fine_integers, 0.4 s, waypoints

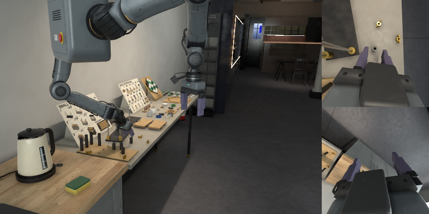R 336 -364 396, 0 0 -100, 0 -100 0, 94. L 374 282 68, 54 27 -80, 44 -90 0, 41. Base. Camera -364 -1148 690, 55 79 -26, 83 -56 2
33571,-36370,39562,-31416,13,2,9400,37413,28225,6762,-27723,-6470,-9259,4068,0,0,0

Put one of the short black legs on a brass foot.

33573,-36375,39569,-31418,11,1,9400,39105,29118,2169,-27717,-6488,-9258,4068,2,-9,1
